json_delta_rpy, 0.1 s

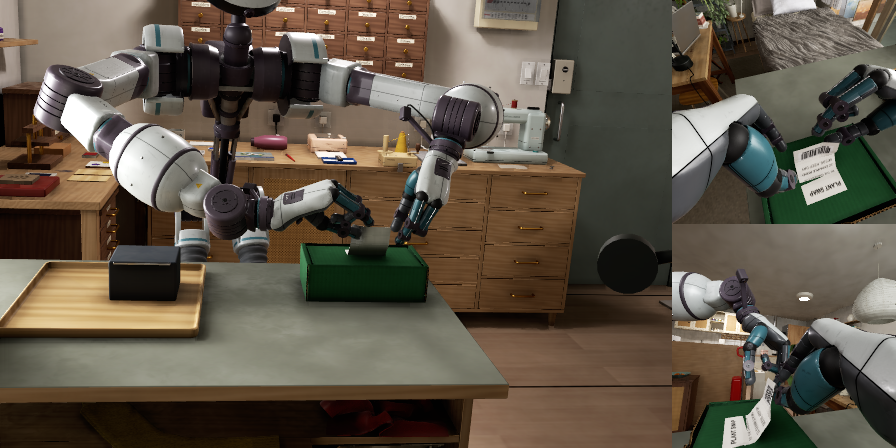R 836 132 1003, -4 85 -52, 52 46 72, 4, tips 21 41 153, 24 76 155, 9 54 92. L 834 217 992, -27 -38 -89, -96 15 23, 19, tips 21 -31 153, 23 -85 155, 9 -55 93. Base. Camera 2190 -319 1361, -93 28 -24, 27 96 6

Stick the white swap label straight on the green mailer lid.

{"left": {"position": {"x": -0.5, "y": -7.2, "z": -0.9}}}
